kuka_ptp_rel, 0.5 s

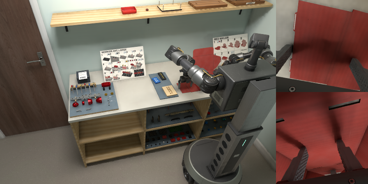R joints 83 37 -112 106 -33 2 66, 481 -107 818, 2 58 -81, -100 3 0, 55. L joints 99 20 -127 105 -53 0 -9, 484 170 818, 0 -4 -100, -2 -100 4, 110. Torso joints 712. Base. Camera -801 983 2037, 72 -20 -66, -27 -96 0

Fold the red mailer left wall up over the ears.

R: PTP_REL {A1 0.23, A2 0.06, A3 0.07, A4 0.22, A5 -0.16, A6 0.03, A7 0.21}
R: GRIP(54.9)
L: PTP_REL {A1 -1.29, A2 0.92, A3 2.17, A4 -0.32, A5 -2.06, A6 -0.63, A7 -0.89}
SET_torso({t1 -2.1})
